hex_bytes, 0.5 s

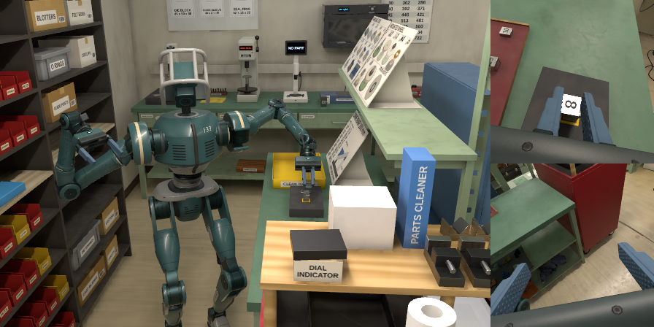R -500 542 1539, 70 52 -49, -57 -1 -82, 110. L 250 770 1802, -6 61 -79, -100 1 8, 23. Base. Camera 887, -1 35 94, 100 2 0

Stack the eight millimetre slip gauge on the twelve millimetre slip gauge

8008008008008008000007E084882D7ED7FE81CFFF800800800
